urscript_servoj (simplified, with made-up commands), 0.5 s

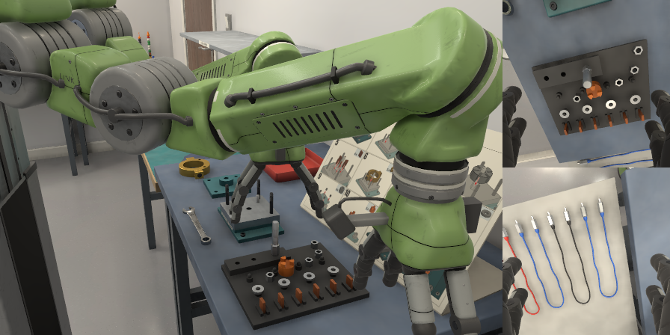R joints 35 6 60 42 128 137 3, 482 -477 170, 0 0 -100, 0 100 0, 126, tips 18 -74 147, 18 74 147, -18 74 147, -18 -74 147. L joints -43 9 31 72 131 139 -12, 418 -136 127, 0 -8 -100, 100 -4 0, 126, tips 18 74 147, 18 -74 147, -18 -74 147, -18 74 147. Torso joints 844. Base. Camera 283 -794 481, 13 92 -38, 99 -14 -1
right: servoj([0.6069, 0.0978, 1.0462, 0.7314, 2.2363, 2.3933, 0.0587])
right: rq_move(0)
right: set_thumb([0.018, -0.074, 0.147])
right: set_index([0.018, 0.074, 0.147])
right: set_middle([-0.018, 0.074, 0.147])
right: set_ring([-0.018, -0.074, 0.147])
left: servoj([-0.7470, 0.1516, 0.5460, 1.2539, 2.2785, 2.4257, -0.2031])
left: rq_move(0)
left: set_thumb([0.018, 0.074, 0.147])
left: set_index([0.018, -0.074, 0.147])
left: set_middle([-0.018, -0.074, 0.147])
left: set_ring([-0.018, 0.074, 0.147])
set_torso([0.844])
set_base([0.000, 0.000, 0.0000])

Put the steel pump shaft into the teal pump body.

right: servoj([0.6066, 0.0993, 1.0444, 0.7311, 2.2372, 2.3921, 0.0599])
left: servoj([-0.7475, 0.1520, 0.5324, 1.2568, 2.2925, 2.4061, -0.1891])
left: rq_move(63)
left: set_thumb([0.018, 0.057, 0.146])
left: set_index([0.018, -0.052, 0.147])
left: set_middle([-0.018, -0.051, 0.146])
left: set_ring([-0.018, 0.051, 0.147])
